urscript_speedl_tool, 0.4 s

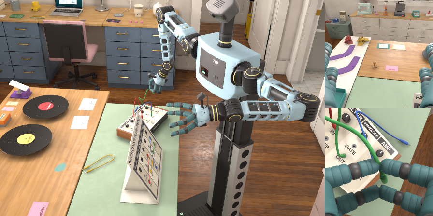R -38 1177 2011, -45 89 3, -31 -19 93, 0, tips 19 -7 110, 19 9 109, -19 6 109, -19 -5 109. L 52 743 1079, -99 15 -5, -6 0 100, 112, tips 19 66 131, 19 -66 131, -19 -66 131, -19 66 131. Base. Camera 1374, 1 54 84, 100 -2 0

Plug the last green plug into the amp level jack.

speedl(in_tool([-0.037, -0.024, 0.002, -0.18, 0.28, 0.39]), a=5) # right
rq_move(254) # right
set_thumb([0.000, 0.000, 0.000]) # right
set_index([0.000, 0.000, 0.000]) # right
set_middle([0.000, 0.000, 0.000]) # right
set_ring([0.000, 0.000, 0.000]) # right
speedl(in_tool([0.000, 0.000, 0.000, 0.00, 0.00, 0.00]), a=5) # left
rq_move(0) # left
set_thumb([0.000, 0.000, 0.000]) # left
set_index([0.000, 0.000, 0.000]) # left
set_middle([0.000, 0.000, 0.000]) # left
set_ring([0.000, 0.000, 0.000]) # left
set_base([0.000, 0.000, 0.000])
